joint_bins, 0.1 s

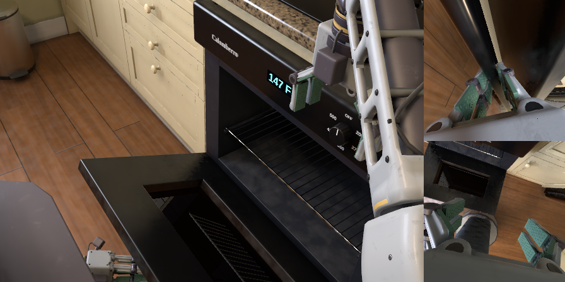R joints 81 20 -60 81 76 -115 56, 611 -68 950, 0 0 -100, 0 -100 0, 112. L joints -14 22 -23 57 -4 45 113, 409 244 346, 86 -47 -19, 21 1 98, 22. Torso joints 179. Camera 211 -359 1339, 41 62 -67, 83 -56 0

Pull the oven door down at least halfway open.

128 128 128 128 128 128 128 255 128 127 128 127 128 129 127 0 128
